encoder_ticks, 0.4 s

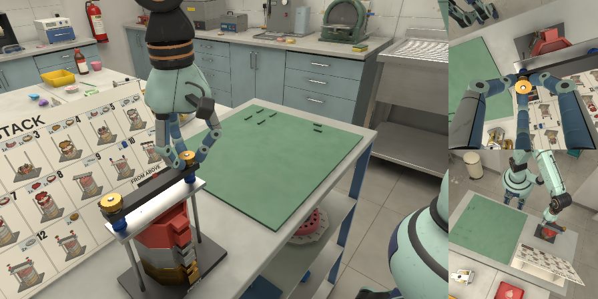R joints -46 18 85 -6 72 4, 360 356 227, 0 0 -100, 73 68 0, 23, tips 0 -19 146, 17 9 146, -18 10 146. Torso joints 280. Base. Camera 49 588 476, 59 -61 -53, -74 -67 -5
1529,2255,3016,1982,2863,2098,23,0,-19,146,17,9,146,-18,10,146,280,0,0,2048

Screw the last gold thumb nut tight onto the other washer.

1530,2256,3015,1984,2864,2669,9,0,-10,142,4,4,139,-5,1,139,280,0,0,2048
